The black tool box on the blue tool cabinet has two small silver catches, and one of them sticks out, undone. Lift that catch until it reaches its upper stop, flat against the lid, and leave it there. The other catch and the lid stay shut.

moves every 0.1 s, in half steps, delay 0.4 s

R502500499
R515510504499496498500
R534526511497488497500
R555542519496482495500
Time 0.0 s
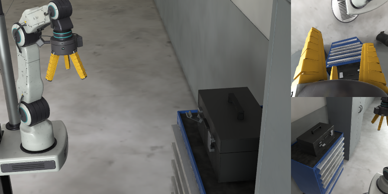C525 R422661649500600500491500600101e382633690

R570552526494478492500
R577556531493478490500
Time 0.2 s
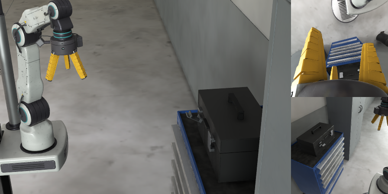C525 R423661649500600500491500600101e382633690

R581558534493480490500
R583560533495480489500
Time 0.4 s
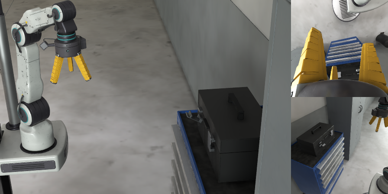C525 R427665651502600499485502599101e381633691

R584560532494482487500
R584560532494484487500
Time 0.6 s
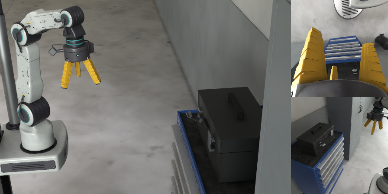C525 R435671654505600497476505597101e381633691

R583560533497486488500
R583560535497488488500
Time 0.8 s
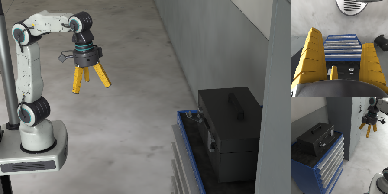C525 R444678658509599495469507595101e382633692

R584560537496488486500
R584562537498490486500
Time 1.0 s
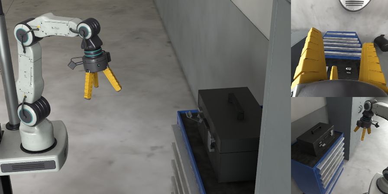C525 R453684661514599494463511592101e384633691

R583562535499492487500
R583562533499492487500
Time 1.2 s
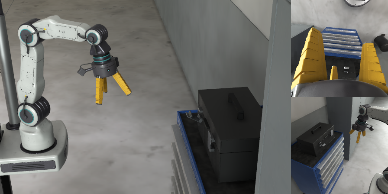C525 R461691664517598494459513590101e388634691

R583562533499492487500
R582560536501494487500
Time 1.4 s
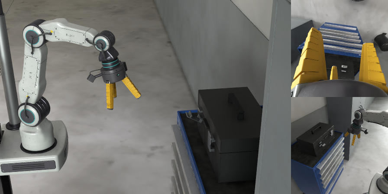C525 R470698668522597493456516588101e392634690

R582558536500494485500
R570550530501496487500
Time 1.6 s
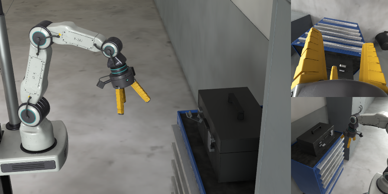C525 R479705671527596494454518587101e398636690

R554538522500498491500
R532524514499498494500
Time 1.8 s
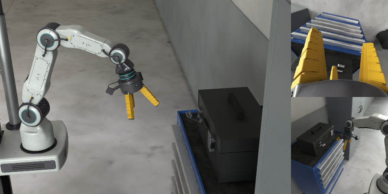C525 R488711675531595494452521585101e404638690

R514510507
hold
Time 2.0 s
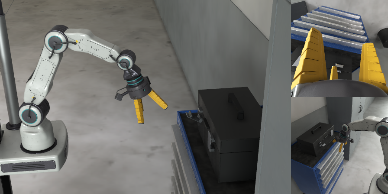C525 R497718678535593495451523584101e411640690

hold
R500502500500500500500
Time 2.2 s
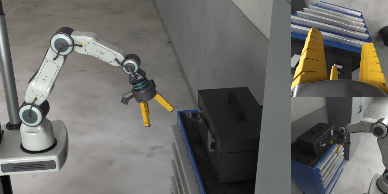C525 R502722680538593495451524584101e416643690

R508512503
R517528510500498500500
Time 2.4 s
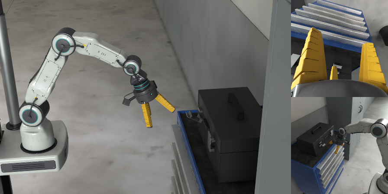C525 R503722681539592496451524584101e417643690

R528542514500496500500
R533548516500496500500
R535546515
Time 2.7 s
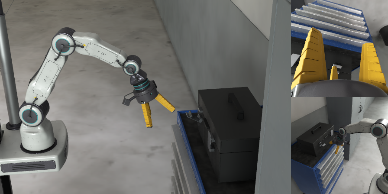C525 R503722681539592496451525584101e417643690

R535538511500498500500
R534518507
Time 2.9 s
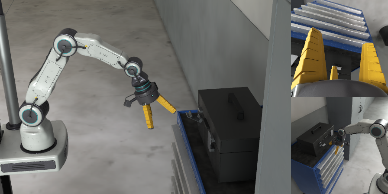C525 R504725682539592496451524584101e419645691

R531500506499498498500
R524482505
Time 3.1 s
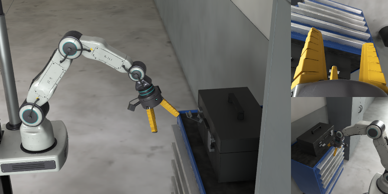C525 R508731684539592497449524583101e424647691

R518472501
R518468501
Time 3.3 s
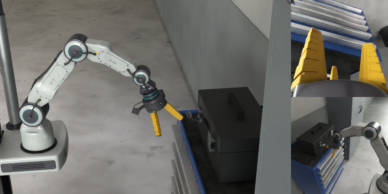C525 R512735685538592497449524582101e429651691

R519470503500500500500
R521476502
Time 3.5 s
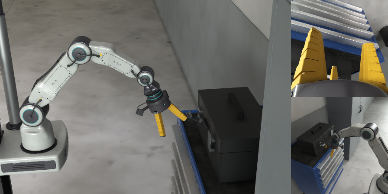C525 R516735686539592497448524582101e431653691

R522480501
R520486500
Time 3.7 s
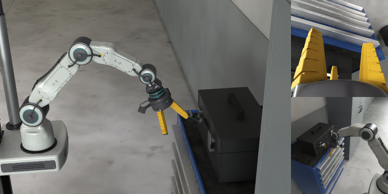C525 R517732686539592497448524582100e432653691

R517490499
R509496500
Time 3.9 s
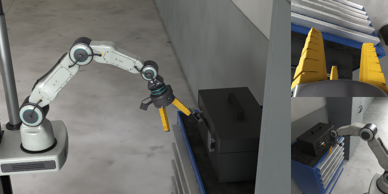C525 R520729686539592498448524582100e432654691

R502498499
hold
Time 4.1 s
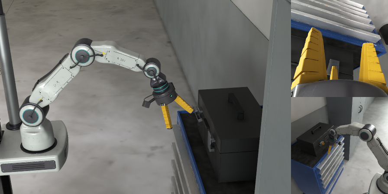C525 R522727686539592498448524582101e434655692

hold
hold
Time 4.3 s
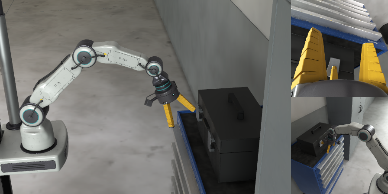C525 R524726687539592498448524582101e435656692

R484488498
R465474496
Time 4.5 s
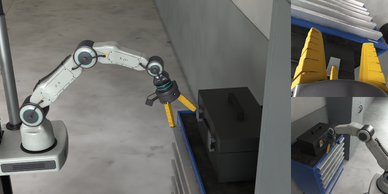C525 R524725687539592498448524582101e436657692

R449462494
R440456494500502500500
R438456493
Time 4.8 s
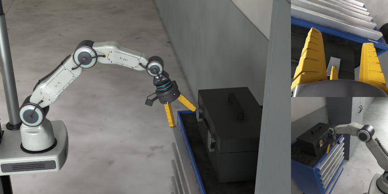C525 R524725687539592498448524582101e435657692

R442460493501502502500
R456468494501502502500
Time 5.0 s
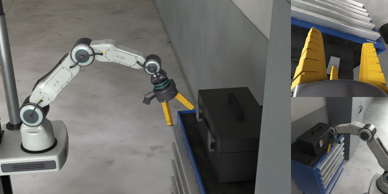C525 R521723686539592498448524582101e432653692

R469478494
R483490497
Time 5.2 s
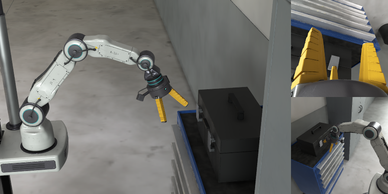C525 R514718686539592497448525582101e425648692

hold
hold
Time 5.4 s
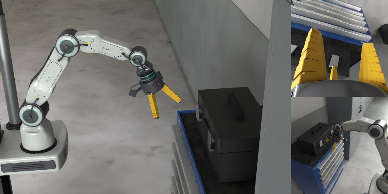C525 R507713685539592497449525582101e419644692

hold
hold
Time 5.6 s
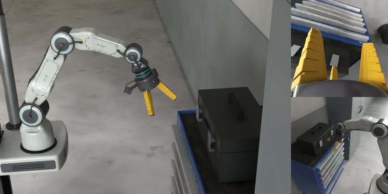C525 R504711685539592497449525583101e415642692

hold
hold
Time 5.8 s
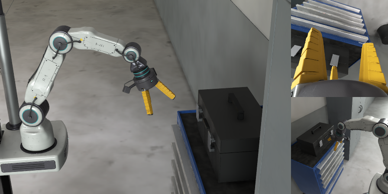C525 R503710685539592497449524583101e414642692

hold
hold
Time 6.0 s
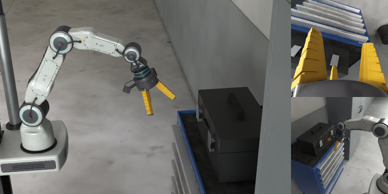C525 R503710685539592497449524583101e414642692

hold
hold
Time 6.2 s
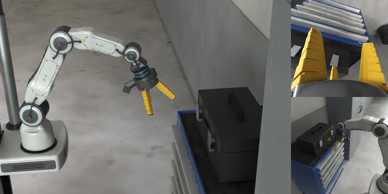C525 R503710685539592497449524583101e414642692

hold
hold
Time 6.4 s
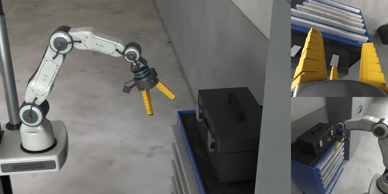C525 R503710685539592497449524583101e414642692

hold
hold
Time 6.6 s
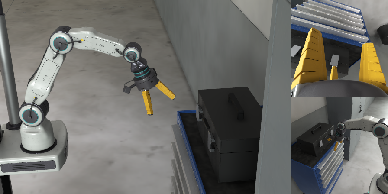C525 R503710685539592497449524583101e415642692

done
